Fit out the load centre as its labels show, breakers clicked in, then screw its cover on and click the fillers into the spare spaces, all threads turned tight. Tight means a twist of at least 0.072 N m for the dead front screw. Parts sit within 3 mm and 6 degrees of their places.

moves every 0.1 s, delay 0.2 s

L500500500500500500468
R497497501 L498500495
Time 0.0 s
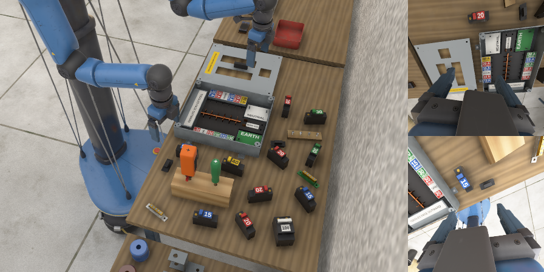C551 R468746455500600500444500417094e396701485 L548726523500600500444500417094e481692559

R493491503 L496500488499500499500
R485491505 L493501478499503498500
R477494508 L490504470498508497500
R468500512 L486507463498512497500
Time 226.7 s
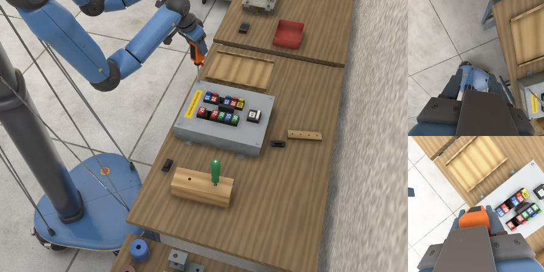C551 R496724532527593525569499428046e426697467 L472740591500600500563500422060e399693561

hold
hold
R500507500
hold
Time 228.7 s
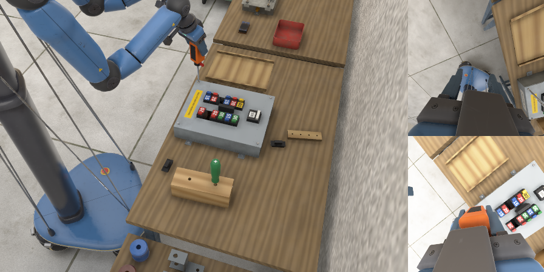C551 R496725533527593524570498429046e426697467 L472740591500600500563500422060e399693561

R500504499501500501500
R500500499501499501500
R500497500500498501500
R499495500500496500500
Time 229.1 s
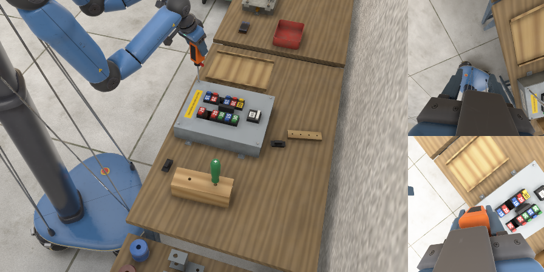C551 R496725532526593525571499429046e425697467 L472740591500600500563500422060e399693561

R499491500500497500500
R499488500
R499485500
R499483498
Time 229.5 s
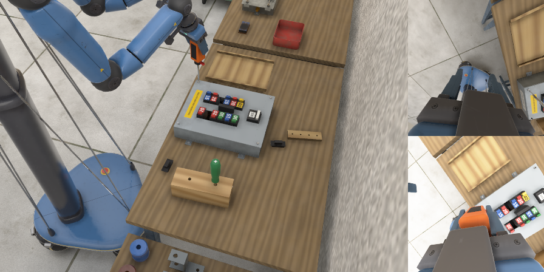C551 R496722533525593526573499432046e427697467 L472740591500600500563500422060e399693561

R497480490500502500500
R494479480500505500500
R490486467500507501500
R486494456499509501500
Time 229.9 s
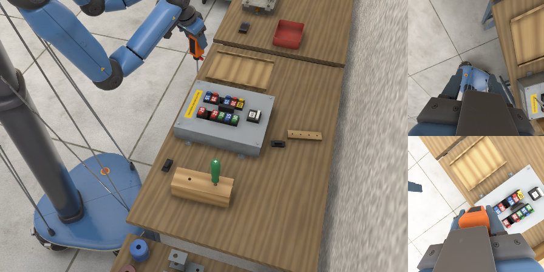C551 R495714528526593525571500429046e427697467 L472740591500600500563500422060e399693561

R484499451499511500500
R484502450500512500500
R485504451500512500500
R485505452499512500500
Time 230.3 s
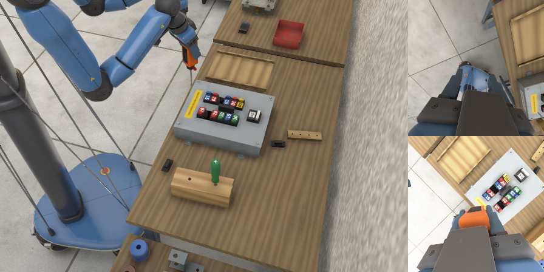C551 R488713508529593521559500419046e417701456 L472740591500600500563500422060e399693561

R485505453499512500500
R486504455500511500500
R488504461500508500500
R490505469500506499500
